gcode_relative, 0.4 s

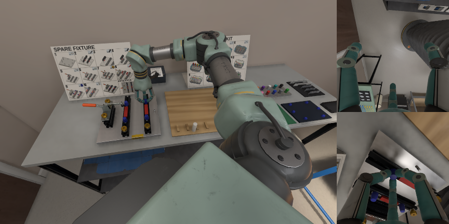R 542 -307 72, 0 0 -100, -88 48 0, 12, tips 0 -13 146, 12 7 146, -13 7 146. L 308 332 323, 0 0 -100, 0 -100 0, 142, tips 0 82 147, 71 -41 147, -71 -41 147. Base. Head -43 49. Camera 83 -53 552, 48 -45 -75, -68 -74 0

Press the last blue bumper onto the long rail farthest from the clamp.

T1 G91 G1 X-18.8 Y-5.5 Z15.2 A0.0 B0.2 C0.7 S17.8
T1 M100 (thumb) 0.0 -15.2 6.2
T1 M100 (index) 17.9 11.4 9.9
T1 M100 (middle) -18.2 10.1 9.0
T2 G91 G1 X-0.3 Y-0.3 Z0.1
